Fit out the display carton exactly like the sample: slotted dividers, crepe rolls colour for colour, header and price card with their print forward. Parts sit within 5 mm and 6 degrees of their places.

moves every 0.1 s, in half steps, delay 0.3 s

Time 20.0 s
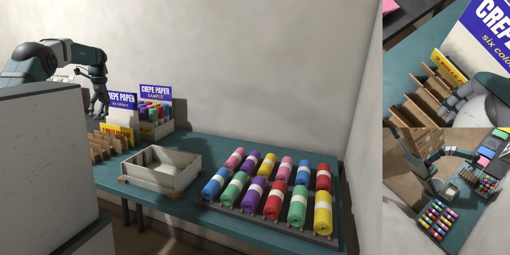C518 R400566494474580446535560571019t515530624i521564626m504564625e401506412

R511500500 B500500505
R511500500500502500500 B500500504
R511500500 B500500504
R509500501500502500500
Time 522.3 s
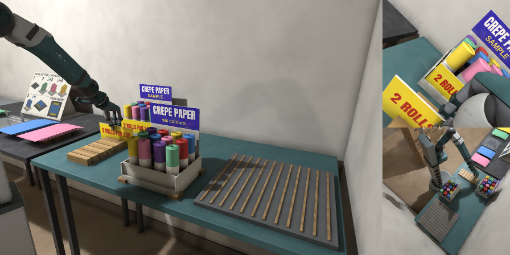C518 R412586518503600504546495589000t515539625i521553626m504554626e368479428

R500490500t502516494m500494498
R499482498
R499474498
R499468498
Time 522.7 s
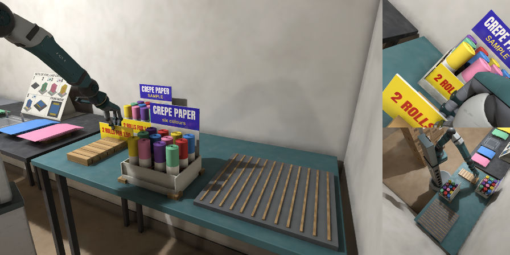C518 R412586518503600504546495589000t515541624i520553625m505554625e368479428

R498464501
R500462500
R501454502
R503446500
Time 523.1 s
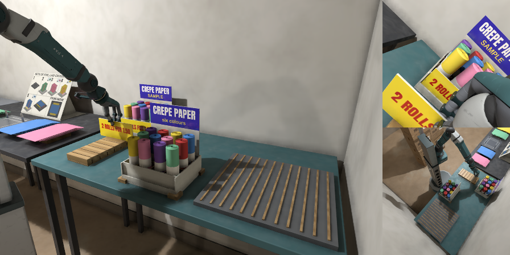C518 R411580518503600504546495589000t515540624i520553625m504553625e367477425

R500442500
R500444500
R500456500
R500472500
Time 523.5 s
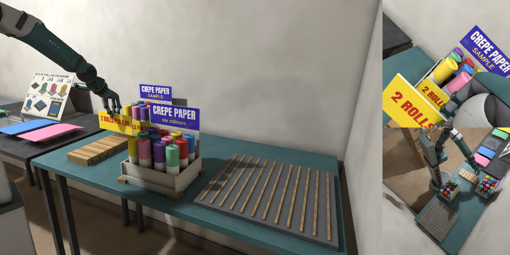C518 R412570518503600504546495589000t515540624i520553625m504553625e365474422

R500486500
hold
hold
R495498491502500499500
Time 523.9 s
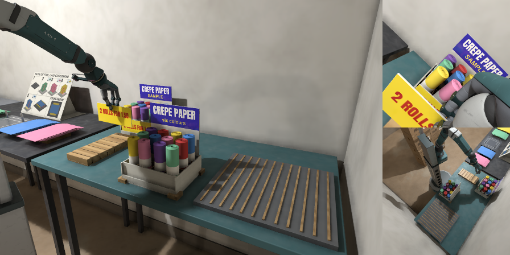C518 R412562518503600504546495589000t515540624i520553625m504553625e363472418

R490494482503500497500
R482488471505498496500
R477482465507498496500
R472478456509500495500
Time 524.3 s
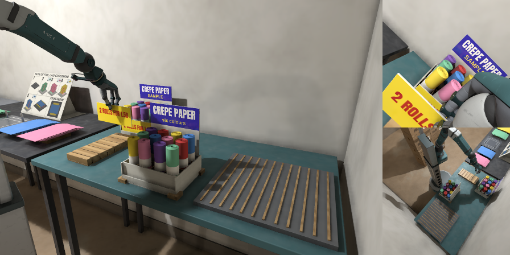C518 R411562517503600505546494589000t515540624i520553625m504553625e363472417

R469474450509498495500
R468474446509498495500
R470476444510498494500
R470478444510498494500
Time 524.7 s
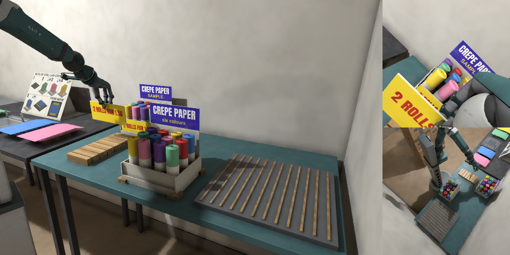C518 R406558509507599511545488589000t515540624i520553625m504553625e358468409

R468476446509498495500
R468476446509498495500
R468476448509498495500
R472480456507498496500
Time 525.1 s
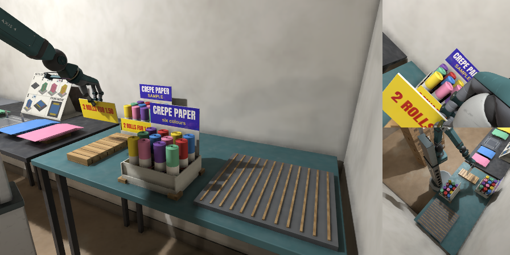C518 R400552497512598518542478588000t515540624i520553625m504553625e351463395

R477484465506500498500
R483488475506500498500
R487490482
R494494490
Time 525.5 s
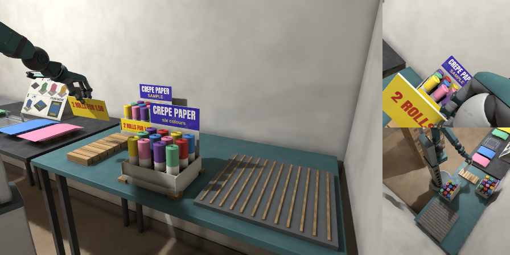C518 R393548487515596525541471587000t515540624i520553625m504553625e343463380

hold
hold
hold
hold
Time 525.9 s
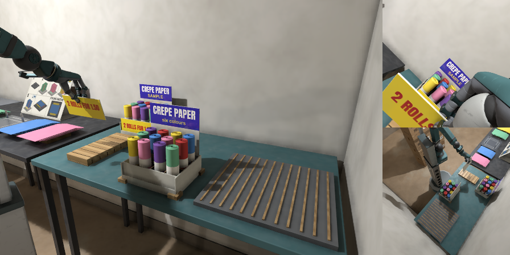C518 R391546484516595527540469586000t515540624i520553625m504553625e340463374

hold
B495500499
B486500498
Rt501516494m500495498 B475500496
B465500495
B456500493
